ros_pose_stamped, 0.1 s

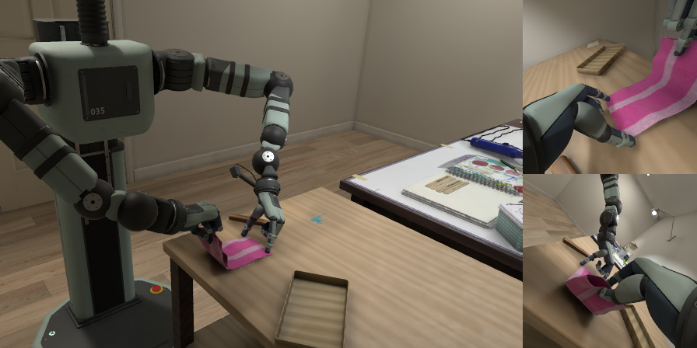R 508 42 73, -1 44 -90, 1 90 44, 0, tips 12 31 105, 14 42 105, 5 38 53, -8 36 47. L 504 171 12, 0 -52 -85, -100 -1 0, 51, tips 13 4 104, 13 -83 105, 6 -36 62, -8 -34 55. Camera 1144 -387 544, -69 61 -39, 64 76 5
right_pose: {position: {x: 0.5084, y: 0.0421, z: 0.0735}, orientation: {x: -0.003, y: -0.974, z: -0.226, w: 0.007}}
right_gripper: {position: 0.0000}
right_thumb: {thumb_x: 0.0123, thumb_y: 0.0309, thumb_z: 0.1053}
right_index: {index_x: 0.0141, index_y: 0.0421, index_z: 0.1052}
right_middle: {middle_x: 0.0052, middle_y: 0.0376, middle_z: 0.0532}
right_ring: {ring_x: -0.0082, ring_y: 0.0361, ring_z: 0.0472}
left_pose: {position: {x: 0.5035, y: 0.1708, z: 0.0120}, orientation: {x: 0.682, y: -0.678, z: 0.193, w: 0.193}}
left_gripper: {position: 0.0510}
left_thumb: {thumb_x: 0.0129, thumb_y: 0.0041, thumb_z: 0.1045}
left_index: {index_x: 0.0130, index_y: -0.0826, index_z: 0.1053}
left_middle: {middle_x: 0.0056, middle_y: -0.0364, middle_z: 0.0615}
left_ring: {ring_x: -0.0085, ring_y: -0.0339, ring_z: 0.0553}

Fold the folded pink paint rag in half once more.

right_pose: {position: {x: 0.5084, y: 0.0424, z: 0.0732}, orientation: {x: -0.003, y: -0.974, z: -0.225, w: 0.006}}
right_thumb: {thumb_x: 0.0155, thumb_y: 0.0539, thumb_z: 0.0953}
right_index: {index_x: 0.0183, index_y: 0.0221, index_z: 0.0956}
right_middle: {middle_x: 0.0052, middle_y: 0.0376, middle_z: 0.0531}
right_ring: {ring_x: -0.0082, ring_y: 0.0362, ring_z: 0.0472}
left_pose: {position: {x: 0.5038, y: 0.1705, z: 0.0114}, orientation: {x: 0.683, y: -0.678, z: 0.192, w: 0.193}}
left_gripper: {position: 0.0593}
left_thumb: {thumb_x: 0.0129, thumb_y: 0.0071, thumb_z: 0.1035}
left_index: {index_x: 0.0131, index_y: -0.0906, index_z: 0.1032}
left_middle: {middle_x: 0.0056, middle_y: -0.0364, middle_z: 0.0625}
left_ring: {ring_x: -0.0086, ring_y: -0.0342, ring_z: 0.0558}
